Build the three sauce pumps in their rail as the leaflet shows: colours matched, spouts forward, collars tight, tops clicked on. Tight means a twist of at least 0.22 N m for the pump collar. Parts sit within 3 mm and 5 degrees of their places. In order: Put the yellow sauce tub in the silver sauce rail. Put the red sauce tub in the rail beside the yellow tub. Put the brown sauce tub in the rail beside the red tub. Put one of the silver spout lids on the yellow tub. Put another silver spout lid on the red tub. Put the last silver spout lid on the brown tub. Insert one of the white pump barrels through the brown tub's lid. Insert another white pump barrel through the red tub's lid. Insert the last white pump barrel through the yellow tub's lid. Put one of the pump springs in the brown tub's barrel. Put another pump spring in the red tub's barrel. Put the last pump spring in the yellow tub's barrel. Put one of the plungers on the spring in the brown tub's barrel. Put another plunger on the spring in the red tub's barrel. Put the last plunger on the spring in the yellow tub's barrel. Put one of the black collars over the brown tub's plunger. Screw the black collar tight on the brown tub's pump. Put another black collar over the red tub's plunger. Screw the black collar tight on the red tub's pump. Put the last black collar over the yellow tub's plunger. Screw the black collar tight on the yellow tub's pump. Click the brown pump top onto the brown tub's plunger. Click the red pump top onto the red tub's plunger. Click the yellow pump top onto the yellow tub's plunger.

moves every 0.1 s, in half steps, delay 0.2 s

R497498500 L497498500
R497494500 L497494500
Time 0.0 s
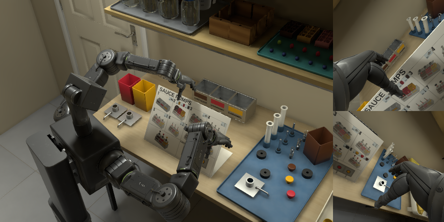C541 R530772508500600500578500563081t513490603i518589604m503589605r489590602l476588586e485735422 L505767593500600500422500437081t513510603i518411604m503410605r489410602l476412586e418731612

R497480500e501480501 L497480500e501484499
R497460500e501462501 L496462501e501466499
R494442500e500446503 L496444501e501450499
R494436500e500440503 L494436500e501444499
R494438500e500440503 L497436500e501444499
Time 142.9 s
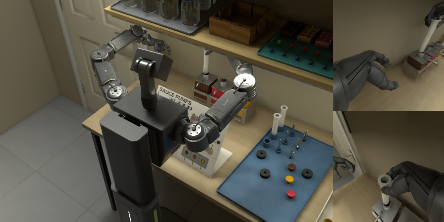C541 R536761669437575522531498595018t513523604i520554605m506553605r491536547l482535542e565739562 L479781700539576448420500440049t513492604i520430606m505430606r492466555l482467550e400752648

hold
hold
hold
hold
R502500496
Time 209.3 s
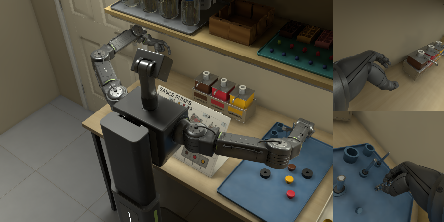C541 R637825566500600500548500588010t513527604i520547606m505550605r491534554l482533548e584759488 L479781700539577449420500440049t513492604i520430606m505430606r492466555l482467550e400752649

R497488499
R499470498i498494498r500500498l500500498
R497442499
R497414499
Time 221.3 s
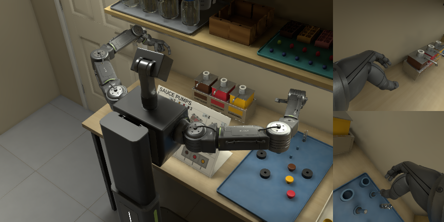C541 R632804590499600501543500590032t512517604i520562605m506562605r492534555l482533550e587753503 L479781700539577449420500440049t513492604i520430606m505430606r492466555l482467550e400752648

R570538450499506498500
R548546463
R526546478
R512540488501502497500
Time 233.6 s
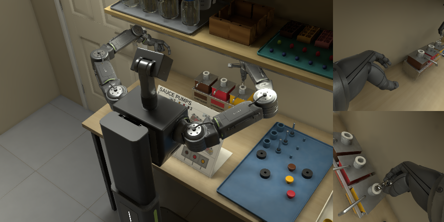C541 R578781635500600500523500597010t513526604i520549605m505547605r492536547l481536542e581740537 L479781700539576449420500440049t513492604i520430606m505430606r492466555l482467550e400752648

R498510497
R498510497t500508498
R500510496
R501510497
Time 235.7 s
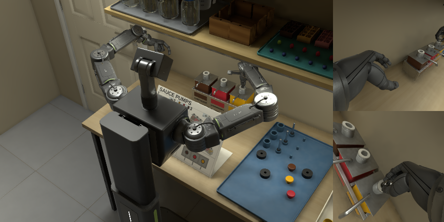C541 R578790635500600500523500597010t512526604i520549605m505547605r492536547l481536542e582745537 L479781700539576449420500440049t513492604i520430606m505430606r492466555l482467550e400752648

Rt500504499i500497499m500498499
Rt500501500i500499500m500499500
Rt500499500i500501500m500501500
Rt500498500i500502500m500502500
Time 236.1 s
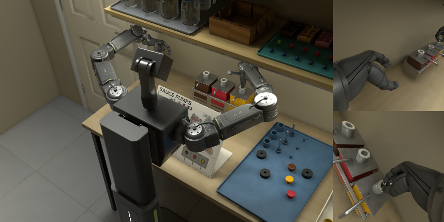C541 R578791635500600500523500597010t512526604i520549605m505547605r492536547l481536542e582745537 L479781700539576449420500440049t513492604i520430606m505430606r492466555l482467550e400752648

Rt500498500i500503500m500503500
Rt500497500i500503500m500503500
Rt500493500i500509500m500511500r500500501l500499503
Ri500509500m500511500r500498505
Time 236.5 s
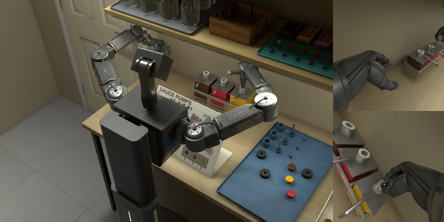C541 R578791635500600500523500597015t512523605i520552605m505550606r492536547l481536542e582745537 L479781700539576449420500440049t513492604i520430606m505430606r492466555l482467550e400752648

Rt501496500r500499504l501498505
Rt501499500l500499502
Rr500498503l501498503
Rr500498503
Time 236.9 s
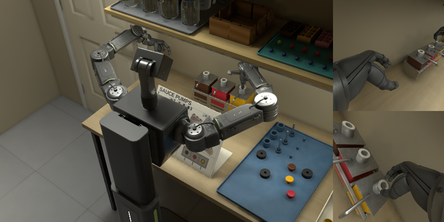C541 R578791635500600500523500597031t512517605i520561605m505561606r492535551l482534547e582745537 L479781700539576449420500440049t513492604i520430606m505430606r492466555l482467550e400752648

Rl501499502
hold
Rr500501501
Rl500501501
Rr500501501
hold
R501496497
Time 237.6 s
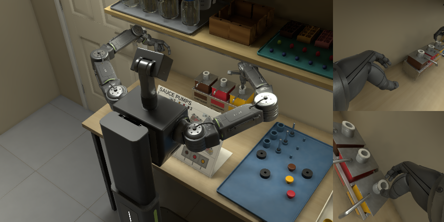C541 R578791635500600500523500597032t513517605i520561605m505561606r492534555l482533550e582745537 L479781700539576449420500440049t513492604i520430606m505430606r492466555l482467550e400752648

R501484495
R506474487
R521480465500502500500
R536494439502506499500e515496447
R548510419502508499500e519504426
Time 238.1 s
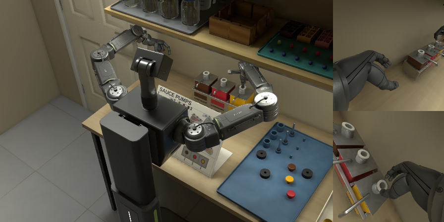C541 R579789634500600499523501597032t513517605i520561605m505561606r492534555l482533550e582744536 L479781700539576448420500440049t513492604i520430606m505430606r492466555l482467550e400752648

R555522408501508502500e519512414
R557530404501508502500e517520414
R557534404500508500500
R557536404500508500500
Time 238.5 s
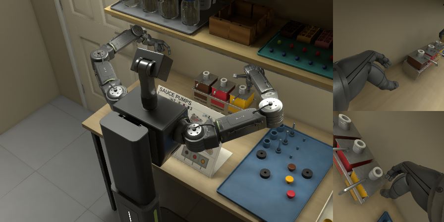C541 R586789623500600501527499596032t513517605i520561605m505561606r492534555l482533550e585744525 L479781700539576448420500440049t513492604i520430606m505430606r492466555l482467550e400752648

R556536405498508501500
R552536402498510501500
R548536400498510501500
R544536398500510500500
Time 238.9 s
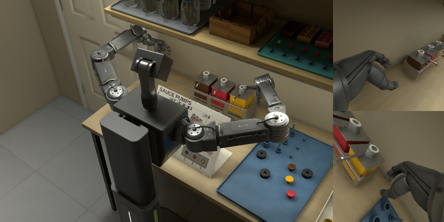C541 R595795607500600501532499595032t513517605i520561605m505561606r492534555l482533550e587749509 L479781700539576448420500440049t513492604i520430606m505430606r492466555l482467550e400752648

R544536398500510500500
R542532397500512500500e479514417
R538530394498512501500
R536526391498512501500
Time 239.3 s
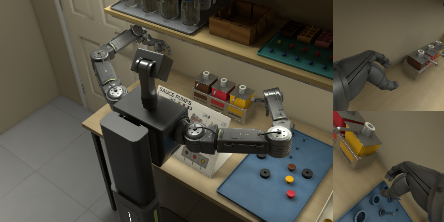C541 R603802591500600501537499593032t513517605i520561605m505561606r492534555l482533550e585753494 L479781700539576448420500440049t513492604i520430606m505430606r492466555l482467550e400752649

R533524390497512499500
R528528405499510498500
R519534429500508500500
R511538456
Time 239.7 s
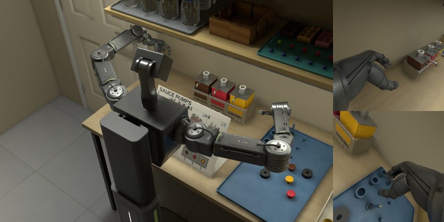C541 R610806573500600501544499590032t513517605i520561605m505561606r492534555l482533550e580755479 L479781700539576448420500440049t513492604i520430606m505430606r492466555l482467550e400752649

R504536479
R502524492
hold
R499502498
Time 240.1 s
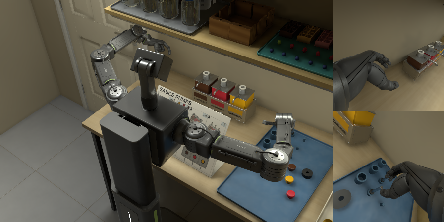C541 R613813564500600501547499588032t513517605i520561605m505561606r492534555l482533550e577757473 L479781700539577449420500440049t513492604i520430606m505430606r492466555l482467550e400752649

hold
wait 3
R497500499
hold
R497498499
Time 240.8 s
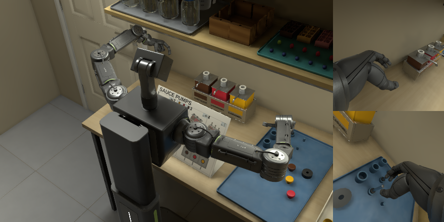C541 R613814563500600501547500588032t513517605i520561605m505561606r492534555l482533550e577757473 L479781700539577449420500440049t513492604i520430606m505430606r492466555l482467550e400752649

R498498501
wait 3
R500506496
R500514493
R502526492
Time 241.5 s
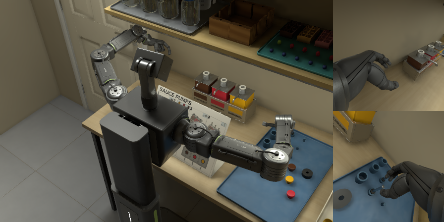C541 R613814564500600501547500588032t513517605i520561605m505561606r492534555l482533550e577757473 L479781700539577449420500440049t513492604i520430606m505430606r492466555l482467550e400752649

R503534494
R502538496
R502536499
R502528499
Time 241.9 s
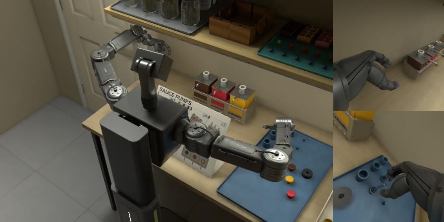C541 R613818563500600501547500588032t513517605i520561605m505561606r492534555l482533550e577758473 L479781700539577449420500440049t513492604i520430606m505430606r492466555l482467550e400752649

R499520498
R499512498
hold
hold
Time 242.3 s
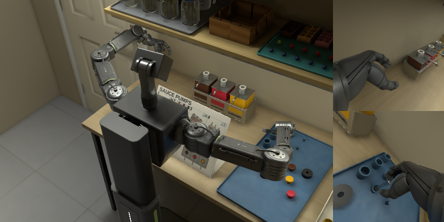C541 R614823563500600501547500588032t513517605i520561605m505561606r492534555l482533550e578758474 L479781700539577449420500440049t513492604i520430606m505430606r492466555l482467550e400752649

hold
hold
Rt500505500i500495500m500494500
hold
Rt500505500i500495500m500494500
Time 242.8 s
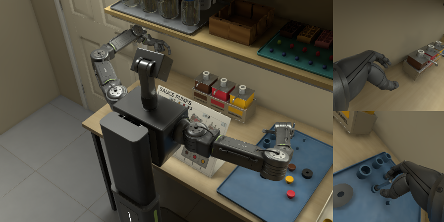C541 R614824563500600501547500588031t513517605i520561605m505561606r492534555l482533550e578759475 L479781700539577449420500440049t513492604i520430606m505430606r492466555l482467550e400752649

Rt500505500i500495500m500494500
Rt500504500i500495500m500494500
Rt500504500i500495500m500494500
Rt500505500i500495500m500494500
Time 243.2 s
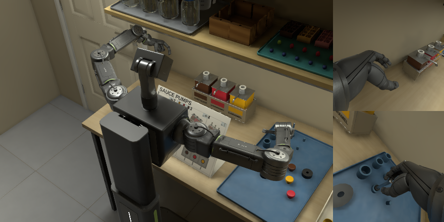C541 R614824563500600501547500588017t513524605i520554605m505553606r492534555l482533550e578759475 L479781700539577449420500440049t513492604i520430606m505430606r492466555l482467550e400752649

Rt500505500i500495500m500494500
Rt500505500i500495500m500494500
Rt500505500i500495500m500495499
Rt500502500i500495500
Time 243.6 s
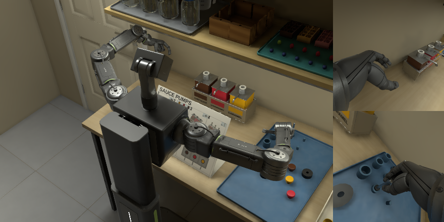C541 R614824563500600501547500588005t513529605i520548605m505546606r492534555l482533550e578759475 L479781700539577449420500440049t513492604i520430606m505430606r492466555l482467550e400752649

Rt500505498i499498498
Rt501508497i498497498m500498499r500500497l500500498
hold
Rt501508498i499494499m500497499
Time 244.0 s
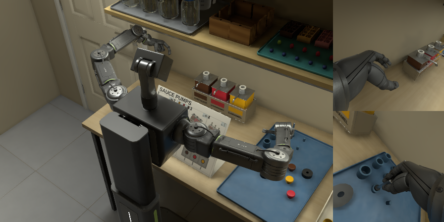C541 R614824563500600501547500588001t512531605i520546606m505542605r492534555l482533550e578759475 L479781700539577449420500440049t513492604i520430606m505430606r492466555l482467550e400752649

Ri499493498r500500498l501500498
Rr500500498
Rr500500498l500500498
hold
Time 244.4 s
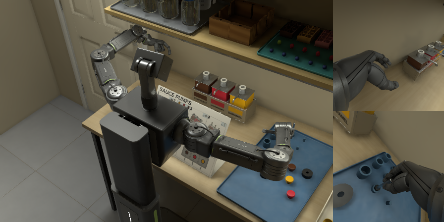C541 R614824563500600501547500588000t512532604i520547606m505541605r492534552l483533547e578759475 L479781700539577449420500440049t513492604i520430606m505430606r492466555l482467550e400752649

Rr500501498l500500498
R499494498
R499480498
R501458497499500498500
R501428497t502508498m500499500r500501499l500501499
R495404496
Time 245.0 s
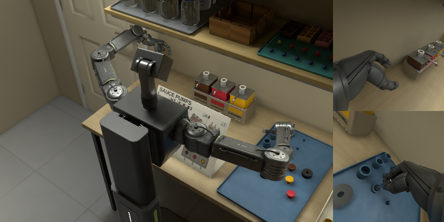C541 R614823563500600501547500588000t512532605i520546606m505541605r492535549l482533545e578758474 L479781700539577449420500440049t513492604i520430606m505430606r492466555l482467550e400752649

R477400504498496501500
R456406512498492501500
R439420522500488500500
R426430532500484500500
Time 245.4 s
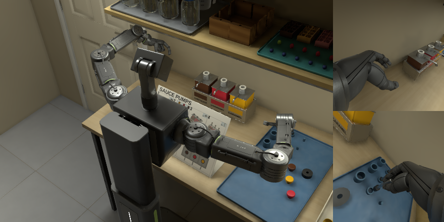C541 R613810563500600500546500589000t512533605i520547606m505541605r492536548l482534544e577757472 L479781700539577449420500440049t513492604i520430606m505430606r492466555l482467550e400752649

R426440548500482500500
R429448565498482501500e524480549
R434456578500482500500e531472565
R437460586501484502500
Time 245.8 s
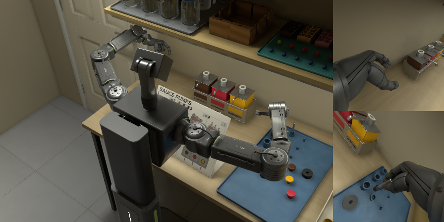C541 R602797568501600500539500592000t512533605i520547606m505541605r492536548l482534544e577755473 L479781700539577449420500440049t513492604i520430606m505430606r492466555l482467550e400752649

R439462586501484502500
R444462586501484502500t503507497i498493497m500500499l500501500
R444460586500482500500
R443460589500482500500e518468594
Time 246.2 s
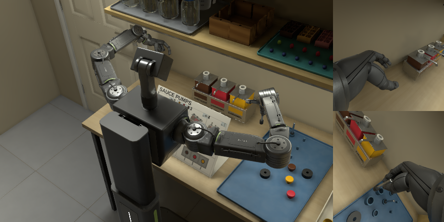C541 R591790582500600500530500595000t512533605i520547606m505541605r492536548l482534544e582751485 L479781700539577449420500440049t513492604i520430606m505430606r492466555l482467550e400751649

R442462592502484499500e513466597
R442466592502486499500e507466600
R441474593e502470603
R439480594e496474604
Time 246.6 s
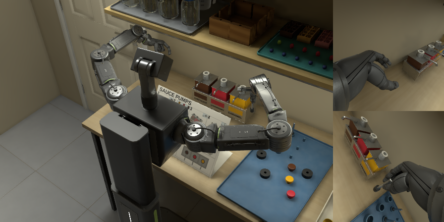C541 R582784597500600499520501598000t513533604i520547606m505541604r492536548l482535544e586746500 L479781700539577449420500440049t513492604i520430606m505430606r492466555l482467550e400752649

R436486593501502502500e491478607
R436488593e484480607
R435490591502504499500e478480605
R437492590502504499500e472484602
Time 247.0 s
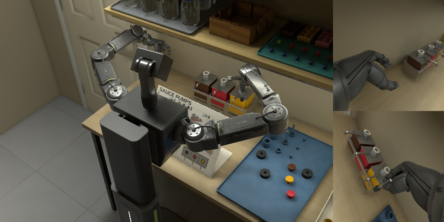C541 R572780614500600499517501599000t513533604i520547606m505541604r492536548l482535544e586741517 L479781700539577449420500440049t513492604i520430606m505430606r492466555l482467550e400752648

R437490590e466486604
R440492591503504501500e460490602
R438490592e455490601
R438490592502504499500e446492599
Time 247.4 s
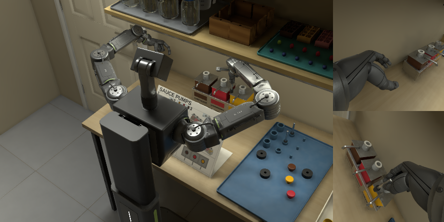C541 R561779629500600498519501598000t513533604i520547606m505541604r492536548l482535544e581738535 L479781700539577449420500440049t513492604i520430606m505430606r492466555l482467550e400752648

R439488589502504499500e440494595
R438488587502504499500e435498591
R439488586503504498500e429500588
R441492585504504500500e425504586
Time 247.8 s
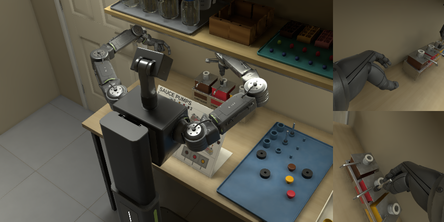C541 R551778645500600498520502598000t513533604i520547606m505541604r492536548l482535544e573736552 L479781700539577449420500440049t513492604i520430606m505430606r492466555l482467550e400751648

R445496581
R449498571503502501500
R459502556502502499500
R470502540
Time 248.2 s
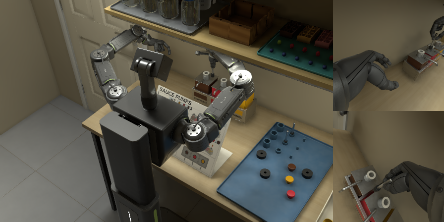C541 R541776661500600499522501597000t513533604i520547606m505541604r492536548l482535544e561736566 L479781700539577449420500440049t513492604i520430606m505430606r492466555l482467550e400752648

R483502522
hold
hold
R501498497
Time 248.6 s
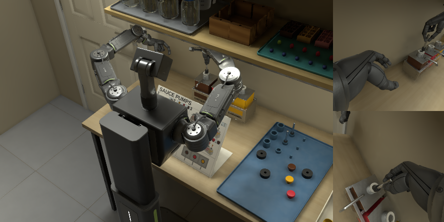C541 R535777669500600499523501597000t513533604i520547606m505541604r492536548l482535544e551738574 L479781700539576449420500440049t513492604i520430606m505430606r492466555l482467550e400752648

hold
hold
R500498496505500501500
R501500495508500502500
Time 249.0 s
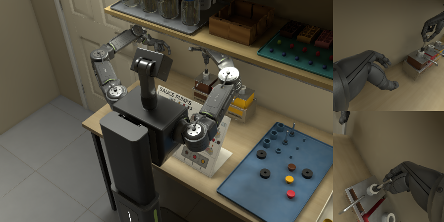C541 R534777670500600499523500597000t513533604i520547606m505541604r492536548l482535544e551738574 L479781700539577449420500440049t513492604i520430606m505430606r492466555l482467550e400752648

R502500492509500504500
R503500494509500504500
R501500495509500504500
R501500495509500504500
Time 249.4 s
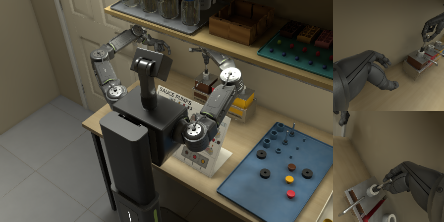C541 R535777669499600504523497597000t513533604i520547606m505541604r492536548l482535544e553738573 L479781700539576448420500440049t513492604i520430606m505430606r492466555l482467550e400752648

hold
hold
hold
R500498496502500499500
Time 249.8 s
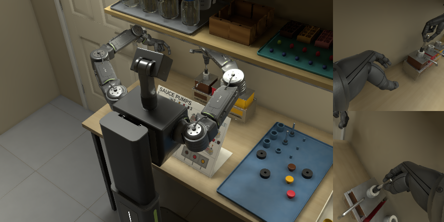C541 R535777669497600508523493597000t513533604i520547606m505541604r492536548l482535544e556739571 L479781700539576448420500440049t513492604i520430606m505430606r492466555l482467550e400752648

hold
hold
hold
hold
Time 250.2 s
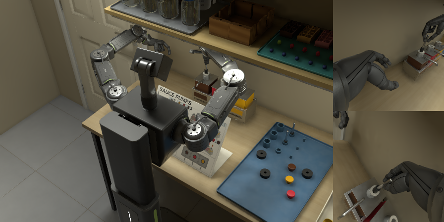C541 R535777669498600509523492597000t513533604i520547606m505541604r492536548l482535544e556739571 L479781700539576448420500440049t513492604i520430606m505430606r492466555l482467550e400752648

hold
R501498495
R503498494
hold
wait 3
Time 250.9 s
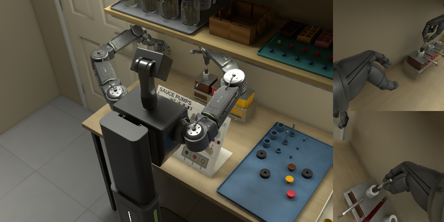C541 R535777669498600509523492597000t513533604i520547606m505541604r492536548l482535544e556739571 L479781700539576448420500440049t513492604i520430606m505430606r492466555l482467550e400752648

hold
R498500497
R499502498
R499504498
R501506497
R500506496
R500508496
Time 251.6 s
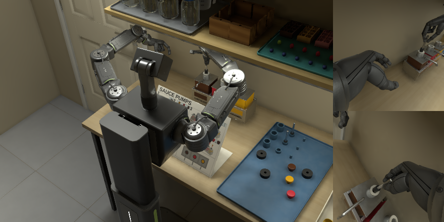C541 R535778669498600509523492597000t513533604i520547606m505541604r492536548l482535544e556739571 L479781700539576449420500440049t513492604i520430606m505430606r492466555l482467550e400752648

R500508496
R500510496
R500512496
R499512494
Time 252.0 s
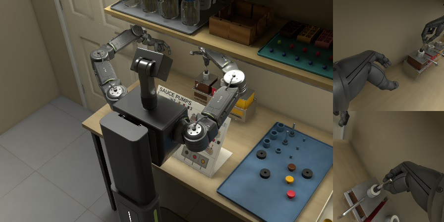C541 R535779669498600509523492597000t513533604i520547606m505541604r492536548l482535544e556740571 L479781700539576449420500440049t513492604i520430606m505430606r492466555l482467550e400752648

R500512496
R500512496
R500512496e498502504
R500512496
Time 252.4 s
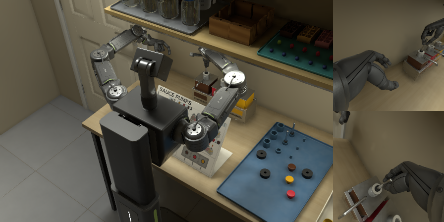C541 R535782669498600509523492597000t513533604i520547606m505541604r492536548l482535544e557741571 L479781700539576448420500440049t513492604i520430606m505430606r492466555l482467550e400752648

R500510496
R500510496
R500510496
R500512496
